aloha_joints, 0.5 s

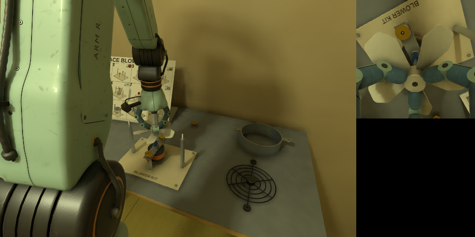R joints -15 12 123 -3 37 -18, 361 99 140, -1 0 -100, 82 57 -1, 21, tips 0 -20 132, 17 8 132, -15 8 132. Torso joints 280. Base. Camera -113 -190 526, 78 34 -53, 39 -92 0
[-0.260, 0.217, 2.153, -0.054, 0.652, -0.307, 0.15, 0.000, -0.020, 0.132, 0.017, 0.008, 0.132, -0.015, 0.008, 0.132, 0.280, 0.000, 0.000, 0.000]

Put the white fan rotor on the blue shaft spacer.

[-0.259, 0.232, 2.160, -0.056, 0.630, -0.306, 0.04, 0.000, -0.017, 0.130, 0.012, 0.006, 0.130, -0.010, 0.005, 0.129, 0.280, 0.000, 0.000, 0.000]
